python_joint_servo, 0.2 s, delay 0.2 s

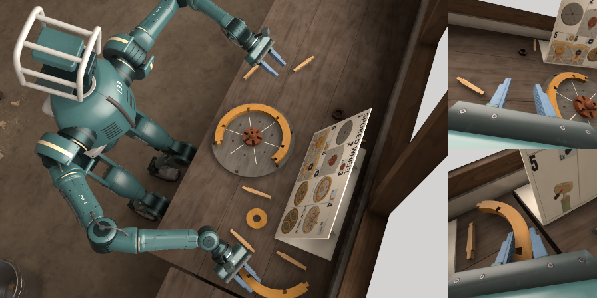R joints 93 33 -111 64 -135 47 78, 745 -320 842, 77 -27 -57, -33 -94 1, 29. L joints 125 82 -122 107 -104 38 24, 555 404 938, 81 -13 -58, -16 -99 0, 46. Torso joints 254. Base. Camera 856 -411 2081, -28 35 -90, 91 41 -12
right.servo_j([1.630, 0.580, -1.936, 1.111, -2.362, 0.814, 1.360])
right.gripper.move(0.029)
left.servo_j([2.173, 1.433, -2.136, 1.870, -1.824, 0.668, 0.413])
left.gripper.move(0.046)
torso.move(0.254)
base.move(0.000, 0.000, 0.000)

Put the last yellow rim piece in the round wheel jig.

right.servo_j([1.654, 0.589, -1.924, 1.122, -2.339, 0.831, 1.330])
right.gripper.move(0.000)
